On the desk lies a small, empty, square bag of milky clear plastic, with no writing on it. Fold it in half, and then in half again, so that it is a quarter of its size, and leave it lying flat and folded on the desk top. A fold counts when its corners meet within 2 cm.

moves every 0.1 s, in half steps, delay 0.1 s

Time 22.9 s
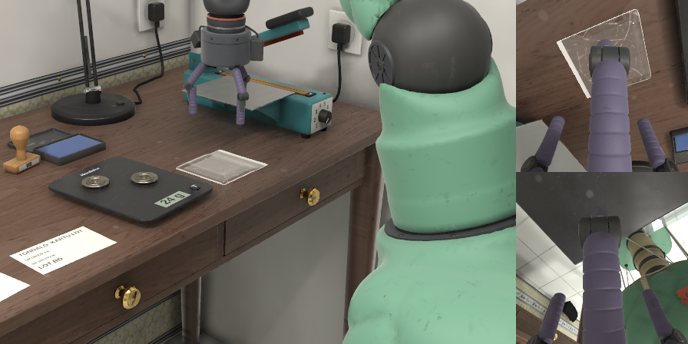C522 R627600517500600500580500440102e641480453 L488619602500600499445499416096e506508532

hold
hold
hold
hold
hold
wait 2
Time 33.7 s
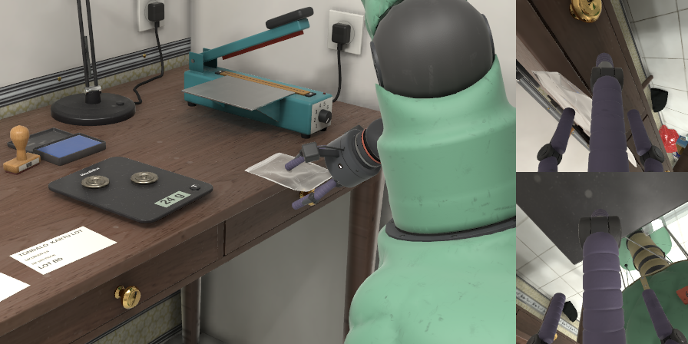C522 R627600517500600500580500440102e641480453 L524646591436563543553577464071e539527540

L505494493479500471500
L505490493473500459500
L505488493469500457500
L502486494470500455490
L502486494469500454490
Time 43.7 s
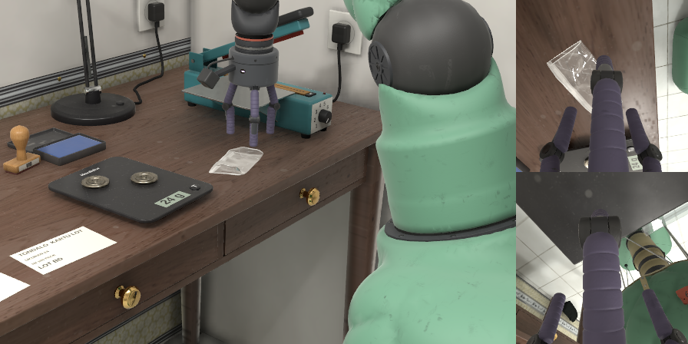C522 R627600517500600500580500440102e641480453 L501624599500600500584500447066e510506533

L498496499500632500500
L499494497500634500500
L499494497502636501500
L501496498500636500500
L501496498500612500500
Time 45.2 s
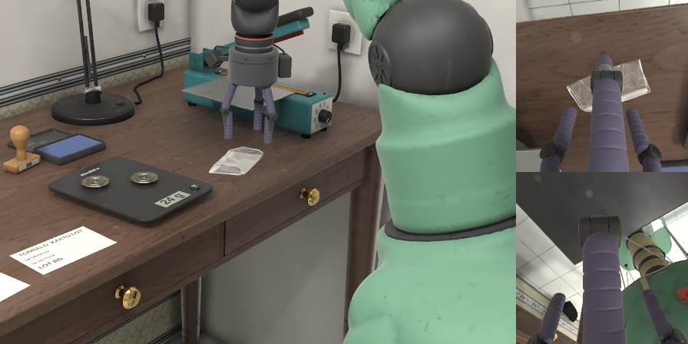C522 R627600517500600500580500440102e641480453 L501626599500600499480499402062e510508534

L507520497500456500462
L507522497500456500500
L505522496502458501500
L504528498502470501500
L502534497
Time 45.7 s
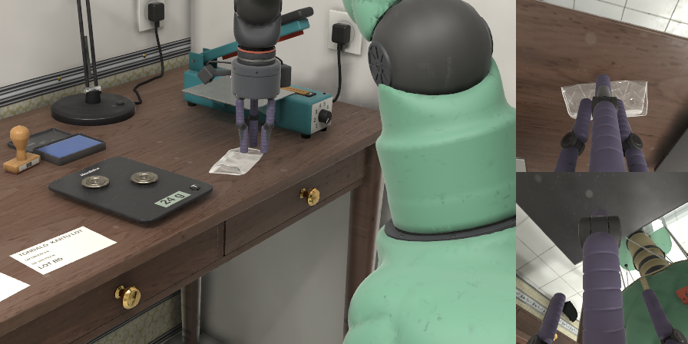C522 R627600517500600500580500440102e641480453 L502631599500600499509499400025e511510535

L502534497
L499530497
L499518497
L501512496
L506506495
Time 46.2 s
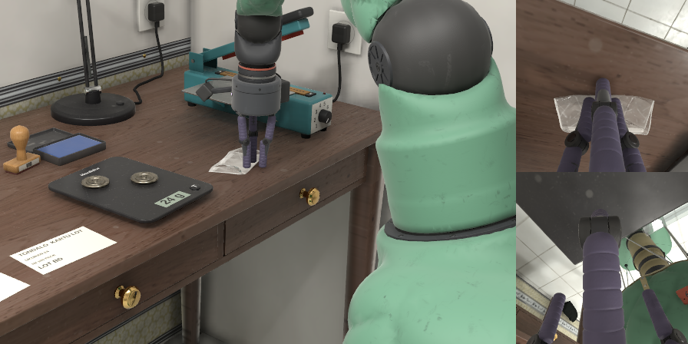C522 R627600517500600500580500440102e641480453 L502638600500600500516500401018e510515537

L512506494500500500522
L516508491
L520510489498500499540
L519514487498500499540
L519516487499500497540
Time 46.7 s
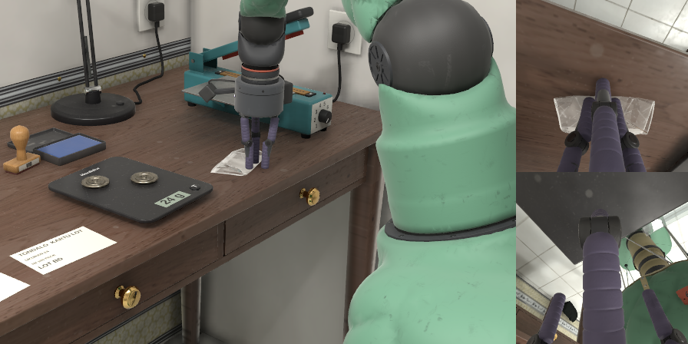C522 R627600517500600500580500440102e641480453 L504638599499600500516501401018e511515537

L516518487499502497540
L511518488497502498540
L507514490497500498527
hold
L505514489
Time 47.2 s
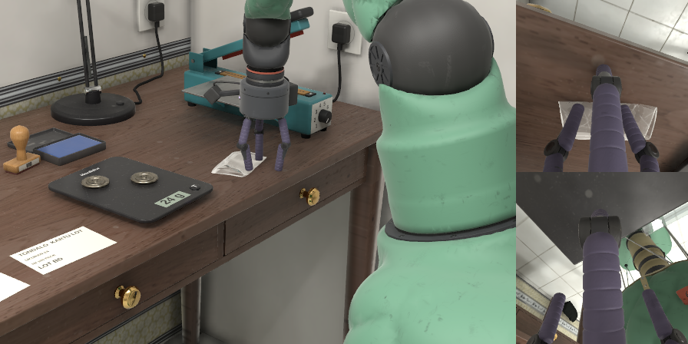C522 R627600517500600500580500440102e641480454 L506638599500600501516501401058e511515537

hold
hold
L502500494
L503484492
L500468493498504499490
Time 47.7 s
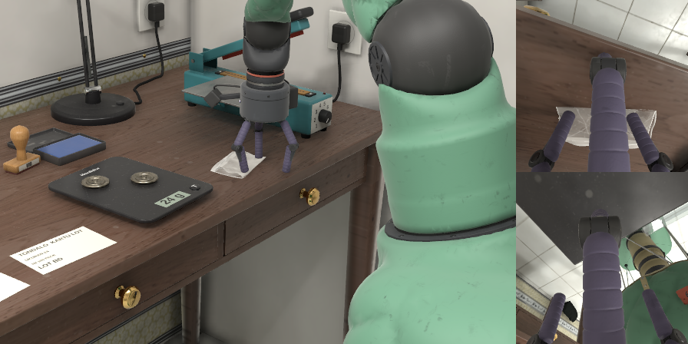C522 R627600517500600500580500440102e641480453 L506640598500600500516500401081e512515537

L491458496500514500500
L480458498500526500490
L471464499500534500487
L468468500500538500486
L466468500500540500500
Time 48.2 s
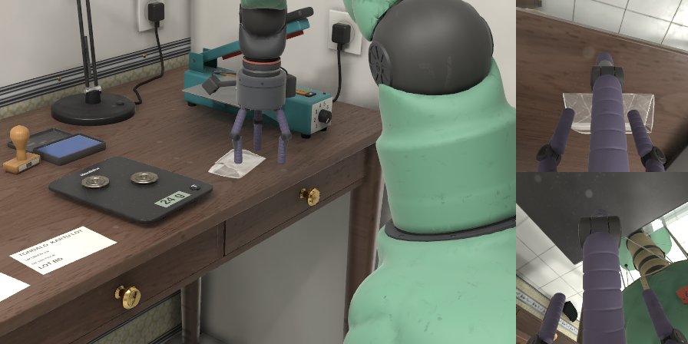C522 R627600517500600500580500440102e641480453 L503633598500600500501500400064e510511535

L468468500500540500492
L470468498500540500500
L470468498500538500494
L472472498500532500500
L477478498500526500500
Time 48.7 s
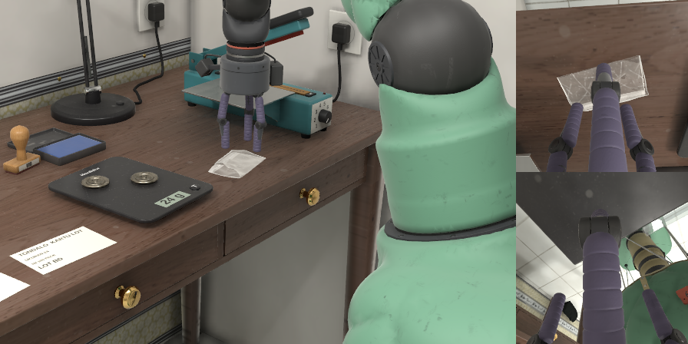C522 R627600517500600500580500440102e641480453 L497628598500600500475500403047e508509533

L487486498500516500500
hold
hold
hold
L500510493500504500490
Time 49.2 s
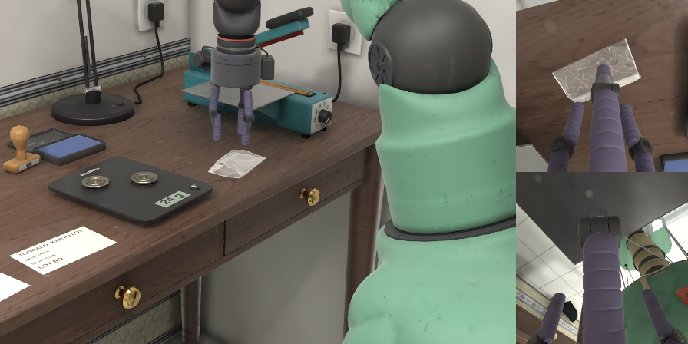C522 R627600517500600500580500440102e641480453 L494625598500600500464500407047e507508532

L499524487500506500500
L499548484500508500500
L497560486
L500560490502504501500
L499546494502502501500
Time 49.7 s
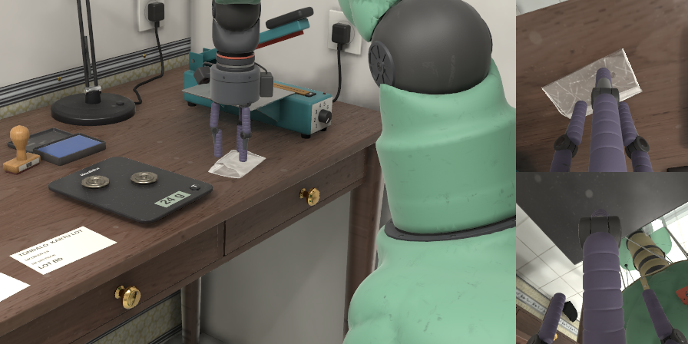C522 R627600517500600500580500440102e641480453 L494634597500600499460499408037e507511534

L501528496
hold
L506508495500492500500
L511508495500484500500
L519508494500470500500
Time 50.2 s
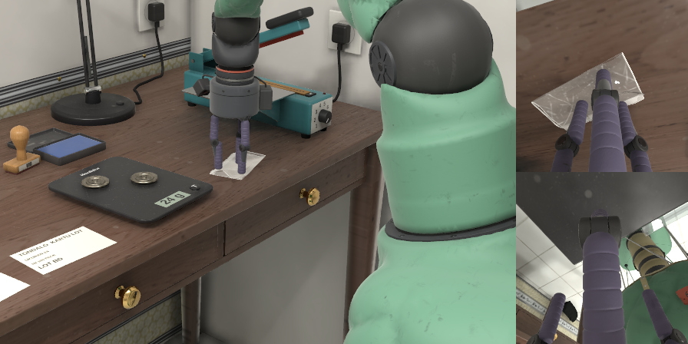C522 R627600517500600500580500440102e641480453 L494638597500600500463500407037e506515535

L525508493500462500500
L530508492500454500500
L532508493500452500500
L531508494500450500500
L531508494498450499500
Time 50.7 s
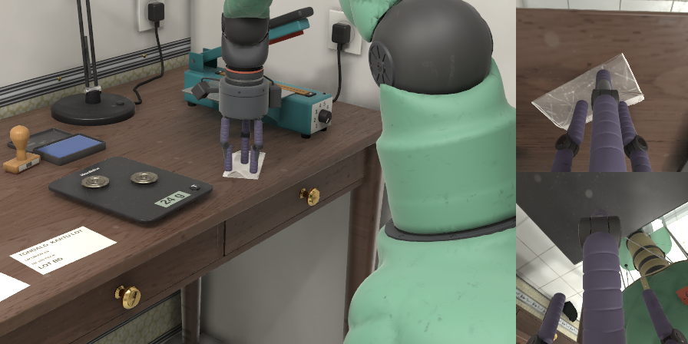C522 R627600517500600500580500440102e641480454 L498638596500600500489500401037e508514535

L532508496498450499500
L532508496498452499500
L531508497500452500500
L531508497499452502500
L531508497499450502500
